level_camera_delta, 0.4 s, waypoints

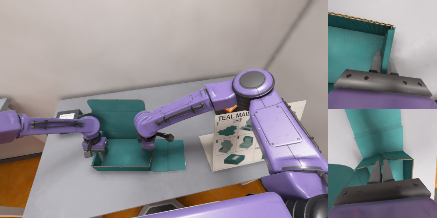R -61 643 265, 0 100 0, -3 0 -100, 10. L -314 717 241, -1 95 -32, -100 0 1, 13. Base. Head -9 53. Camera 741, 0 80 60, 100 0 0

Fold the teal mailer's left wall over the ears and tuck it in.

R535482494500540500490 L496498498493502500487
